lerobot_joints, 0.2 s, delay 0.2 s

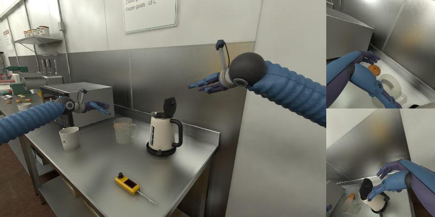R joints 98 60 -61 125 -131 82 -37, 717 -237 403, 71 60 -36, 60 -79 -14, 60, tips 15 4 143, 24 79 142, 6 79 142, -9 32 70. L joints 93 41 -79 73 94 -28 66, 1019 182 222, 23 -88 -41, -97 -26 0, 116, tips 15 36 134, 23 -120 137, 6 -120 137, -10 -120 132. Torso joints 304. Camera 126 -14 495, 95 -14 -29, -14 -99 1
{"right_j1.pos": 97.7, "right_j2.pos": 59.7, "right_j3.pos": -61.2, "right_j4.pos": 124.8, "right_j5.pos": -130.9, "right_j6.pos": 81.7, "right_j7.pos": -37.0, "right_grip.pos": 52, "right_thumb_x.pos": 14.8, "right_thumb_y.pos": 3.9, "right_thumb_z.pos": 143.3, "right_index_x.pos": 24.1, "right_index_y.pos": 79.0, "right_index_z.pos": 142.0, "right_middle_x.pos": 6.2, "right_middle_y.pos": 79.1, "right_middle_z.pos": 142.4, "right_ring_x.pos": -8.5, "right_ring_y.pos": 31.7, "right_ring_z.pos": 70.2, "left_j1.pos": 92.6, "left_j2.pos": 41.3, "left_j3.pos": -79.4, "left_j4.pos": 72.9, "left_j5.pos": 94.4, "left_j6.pos": -27.9, "left_j7.pos": 65.8, "left_grip.pos": 100, "left_thumb_x.pos": 15.3, "left_thumb_y.pos": 35.8, "left_thumb_z.pos": 134.0, "left_index_x.pos": 23.2, "left_index_y.pos": -119.5, "left_index_z.pos": 137.1, "left_middle_x.pos": 6.3, "left_middle_y.pos": -120.0, "left_middle_z.pos": 136.9, "left_ring_x.pos": -10.4, "left_ring_y.pos": -120.5, "left_ring_z.pos": 132.2, "t1.pos": 304.1}

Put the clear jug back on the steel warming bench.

{"right_j1.pos": 97.8, "right_j2.pos": 59.7, "right_j3.pos": -61.2, "right_j4.pos": 124.7, "right_j5.pos": -131.0, "right_j6.pos": 81.8, "right_j7.pos": -37.0, "right_grip.pos": 52, "right_thumb_x.pos": 14.8, "right_thumb_y.pos": 3.3, "right_thumb_z.pos": 143.1, "right_index_x.pos": 24.1, "right_index_y.pos": 79.0, "right_index_z.pos": 141.9, "right_middle_x.pos": 6.2, "right_middle_y.pos": 79.1, "right_middle_z.pos": 142.4, "right_ring_x.pos": -8.5, "right_ring_y.pos": 31.7, "right_ring_z.pos": 70.3, "left_j1.pos": 93.6, "left_j2.pos": 41.1, "left_j3.pos": -79.7, "left_j4.pos": 72.7, "left_j5.pos": 93.8, "left_j6.pos": -29.7, "left_j7.pos": 66.1, "left_grip.pos": 100, "left_thumb_x.pos": 15.1, "left_thumb_y.pos": 35.8, "left_thumb_z.pos": 133.5, "left_index_x.pos": 23.3, "left_index_y.pos": -119.6, "left_index_z.pos": 137.1, "left_middle_x.pos": 6.3, "left_middle_y.pos": -120.0, "left_middle_z.pos": 136.8, "left_ring_x.pos": -10.9, "left_ring_y.pos": -121.2, "left_ring_z.pos": 132.1, "t1.pos": 304.1}
